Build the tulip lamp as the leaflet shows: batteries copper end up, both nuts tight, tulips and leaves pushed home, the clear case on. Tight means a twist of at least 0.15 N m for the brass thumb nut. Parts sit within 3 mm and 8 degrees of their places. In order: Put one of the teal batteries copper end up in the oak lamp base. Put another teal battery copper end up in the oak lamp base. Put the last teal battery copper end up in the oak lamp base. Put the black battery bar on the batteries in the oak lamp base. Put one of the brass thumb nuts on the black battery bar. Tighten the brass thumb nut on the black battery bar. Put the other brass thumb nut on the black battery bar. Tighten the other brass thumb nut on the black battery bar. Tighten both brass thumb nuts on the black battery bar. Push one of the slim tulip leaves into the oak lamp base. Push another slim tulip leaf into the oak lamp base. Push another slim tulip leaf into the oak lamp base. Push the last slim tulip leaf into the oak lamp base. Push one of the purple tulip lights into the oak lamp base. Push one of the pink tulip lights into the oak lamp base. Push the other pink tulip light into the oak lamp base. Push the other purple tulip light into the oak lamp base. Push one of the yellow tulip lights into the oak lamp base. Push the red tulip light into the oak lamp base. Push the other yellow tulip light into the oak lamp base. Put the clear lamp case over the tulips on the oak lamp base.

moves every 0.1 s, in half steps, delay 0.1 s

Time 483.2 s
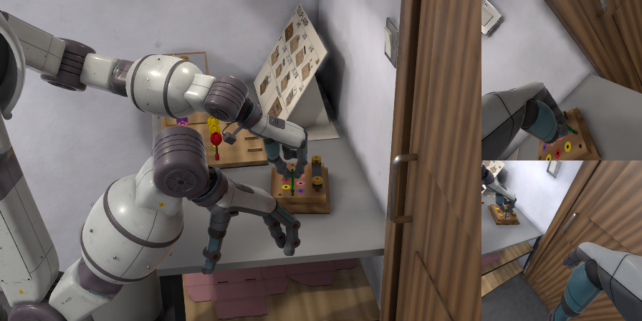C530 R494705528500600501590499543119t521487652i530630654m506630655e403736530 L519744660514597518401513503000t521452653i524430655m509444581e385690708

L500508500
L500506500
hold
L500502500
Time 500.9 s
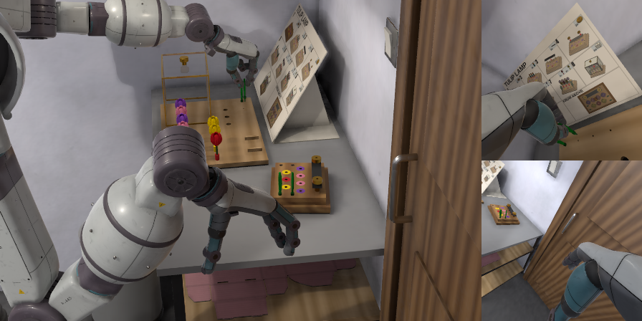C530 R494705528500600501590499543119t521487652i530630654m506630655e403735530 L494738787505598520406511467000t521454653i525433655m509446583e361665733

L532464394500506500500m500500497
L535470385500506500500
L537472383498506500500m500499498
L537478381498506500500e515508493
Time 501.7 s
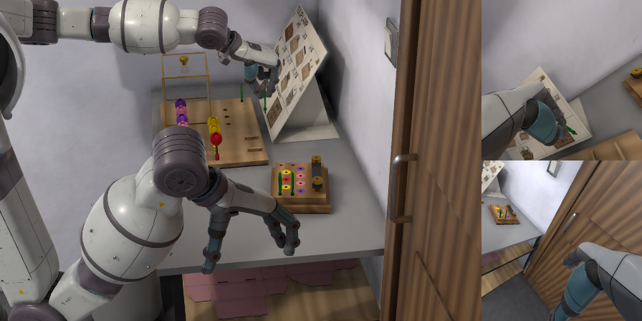C530 R494704528501600501590499543119t521487652i530630654m506630655e403735530 L509728739508598520404512475000t521454653i525433655m509445579e365670730

L535500381500506500500
L535504381498506498500e541526474
L535506383498506498500e545524472
L532514390500504500500e545526468
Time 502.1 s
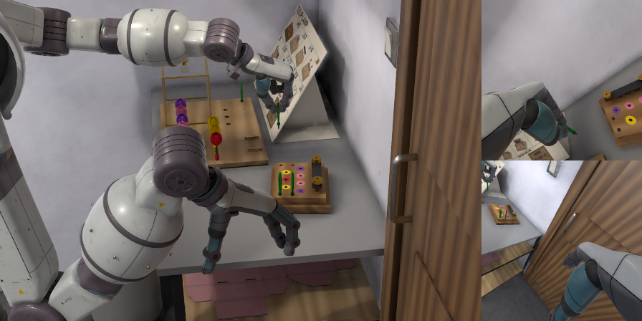C530 R494705528500600500590499543119t521487652i530630654m506630655e403735530 L516728714509598519403513479000t521454653i525433655m509445579e373675724

L529522400500504500500
L523530424500504500500
L517538447
L508538473
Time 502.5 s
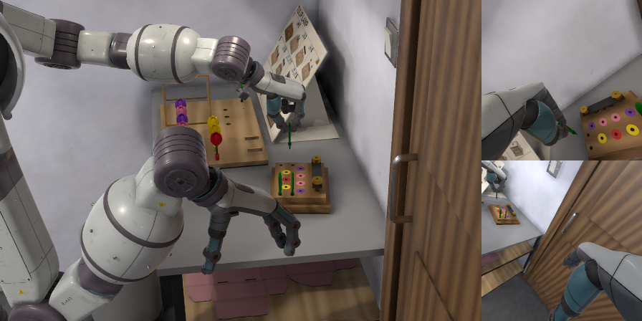C530 R494705527500600500590499543119t521487652i530630654m506630655e403735530 L521734697509598519403513482000t521454653i525433655m509445579e380681717

L503530490500502498500
L500518498
L500510500
hold
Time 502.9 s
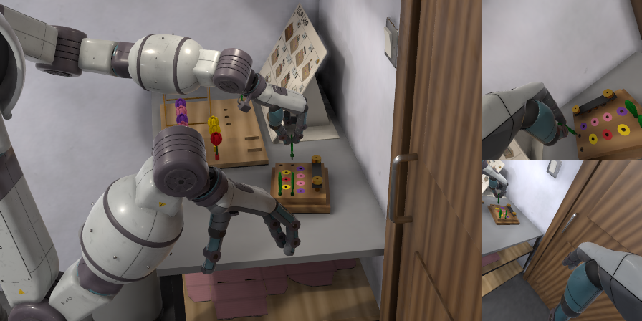C530 R494705528500600501590499543119t521487652i530630654m506630655e403735530 L522739696510598519403514482000t521454653i525433655m509445579e381683716

hold
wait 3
L500502500
L500508502
L500510502t504489496i502511496
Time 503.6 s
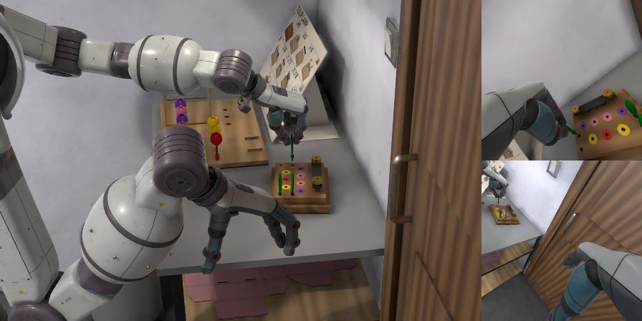C530 R494705528500600501590499543119t521487652i530630654m506630655e403735530 L522740696510598519403514482000t521454653i525433655m509445579e380684715

L502510502
L502508500
L500508500
L500508500
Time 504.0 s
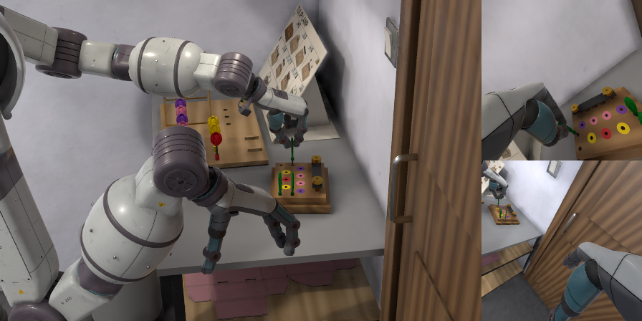C530 R494705528500600501590499543119t521487652i530630654m506630655e403736530 L522742697510598519403514482000t522454653i525433655m509445579e380685715

L500508500
L500510500
L500510500
L500510500
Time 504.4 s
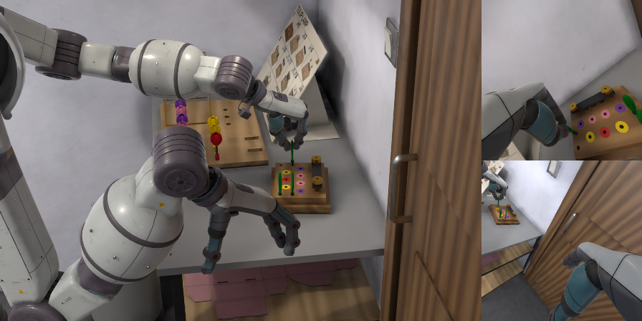C530 R494705528500600501590499543119t521487652i530630654m506630655e403735530 L522744697510598519403514482000t522454653i525433655m509445579e380685714

L500510500
L500510500
hold
L500504500
